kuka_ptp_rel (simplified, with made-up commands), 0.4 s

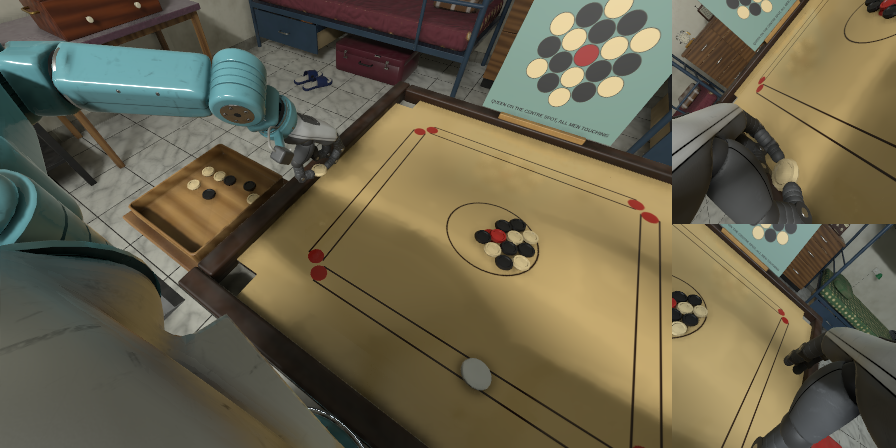R joints 85 50 -46 132 -123 105 -117, 526 -212 870, 0 0 -100, 100 0 0, 96, tips 15 -12 123, 21 106 124, 4 106 125. L joints 109 89 -98 134 58 -56 47, 492 339 771, 1 0 -100, -99 13 -1, 15, tips 17 -25 107, 17 -66 108, 7 -44 66. Torso joints 107. Camera 220 49 1145, 44 40 -81, 67 -74 0

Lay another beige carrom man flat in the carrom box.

R: PTP_REL {A1 0.90, A2 0.09, A3 0.02, A4 0.23, A5 0.69, A6 0.36, A7 0.32}
L: PTP_REL {A1 2.03, A2 17.83, A3 -1.15, A4 -1.12, A5 8.98, A6 4.40, A7 -16.28}
L: GRIP(12.6)
L: SET_middle({middle_x 0.0, middle_y 1.2, middle_z 2.8})
SET_torso({t1 -3.0})
